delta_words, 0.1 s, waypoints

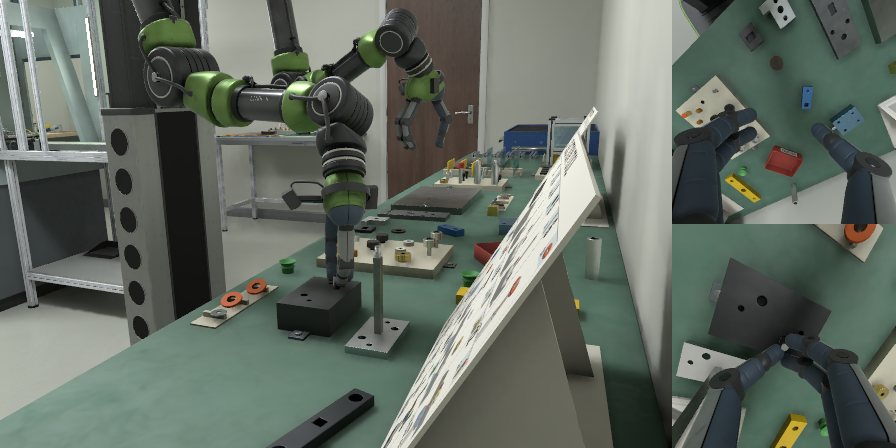R 0 249 756, -6 99 16, -12 -16 98, 0, tips 0 -9 145, 12 10 147, -12 3 145. L 190 99 1198, 0 100 0, 90 0 44, 60, tips 0 39 146, 12 -38 146, -12 -38 146. Base. Camera 313, -1 23 97, 100 3 0

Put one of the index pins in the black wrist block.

R left 1 down 6 tipaway 0t500498500i500502500m500502500 L right 0 tipaway 0 close 1t500499500i500500500m500500500
